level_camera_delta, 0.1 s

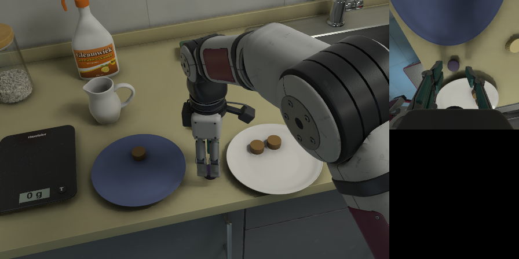R -6 689 616, 0 100 0, 13 0 99, 50. Camera 739, -4 70 71, 100 6 0

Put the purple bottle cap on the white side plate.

R500516499
